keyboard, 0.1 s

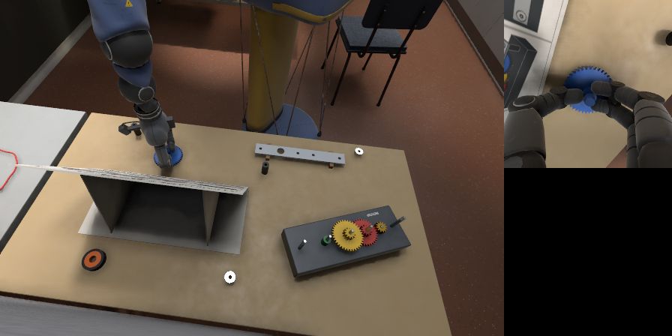R -233 638 443, 1 100 0, -24 0 97, 10, tips 0 -18 158, 15 14 160, -15 15 160. Base. Camera 1472, 4 85 53, 100 -4 0

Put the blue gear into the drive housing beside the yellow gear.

> a1 r7 s1 x10
